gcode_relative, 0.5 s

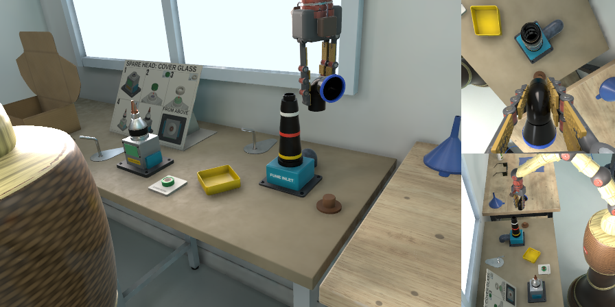R 555 -417 276, 1 -1 -100, 72 -70 1, 37. Base. Camera -232 -583 515, 81 40 -43, 41 -91 -8

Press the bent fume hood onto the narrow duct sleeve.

G91 G1 X36.9 Y46.7 Z38.4 A0.4 B0.1 C-37.7 S20.0
